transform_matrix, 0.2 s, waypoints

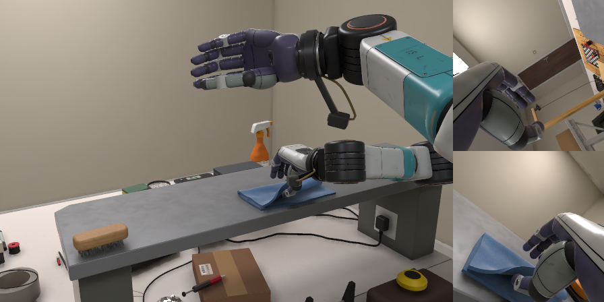R 643 -216 43, 35 -42 -84, 54 -65 54, 37, tips 15 22 122, 21 75 123, 4 72 124, -12 73 120, -28 75 108. L 698 108 311, 83 54 -15, -54 84 0, 30, tips 15 -25 122, 21 -70 123, 4 -70 123, -12 -71 120, -28 -72 108. Camera 486 720 409, 27 -91 -30, -96 -28 -1
right matrix: 0.770 0.536 0.347 0.643 0.638 -0.647 -0.417 -0.216 0.002 0.543 -0.840 0.043; gripper: 0.037; thumb: 0.015 0.022 0.122; index: 0.021 0.075 0.123; middle: 0.004 0.072 0.124; ring: -0.012 0.073 0.120; little: -0.028 0.075 0.108
left matrix: -0.129 -0.543 0.830 0.698 -0.084 0.840 0.537 0.108 -0.988 0.000 -0.154 0.311; gripper: 0.030; thumb: 0.015 -0.025 0.122; index: 0.021 -0.070 0.123; middle: 0.004 -0.070 0.123; ring: -0.012 -0.071 0.120; little: -0.028 -0.072 0.108

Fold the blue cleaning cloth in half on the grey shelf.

right matrix: 0.770 0.562 0.303 0.645 0.638 -0.682 -0.358 -0.218 0.005 0.469 -0.883 0.043; gripper: 0.044; thumb: 0.015 0.017 0.122; index: 0.021 0.076 0.123; middle: 0.004 0.077 0.123; ring: -0.013 0.077 0.119; little: -0.028 0.078 0.107
left matrix: -0.129 -0.543 0.829 0.698 -0.084 0.840 0.537 0.108 -0.988 0.000 -0.154 0.311; thumb: 0.015 -0.024 0.122; index: 0.021 -0.069 0.123
